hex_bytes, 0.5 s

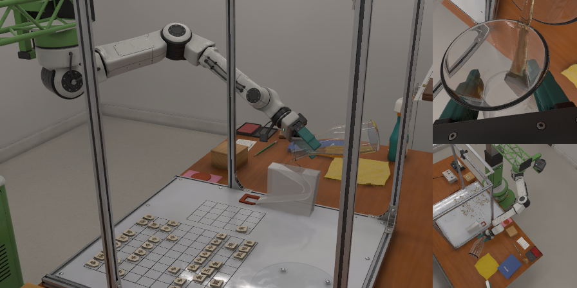R 280 626 1461, 62 53 -58, 6 70 71, 61. Camera 1497, -1 38 92, 100 2 0

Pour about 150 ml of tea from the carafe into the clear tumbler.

80183D8497758F272773B
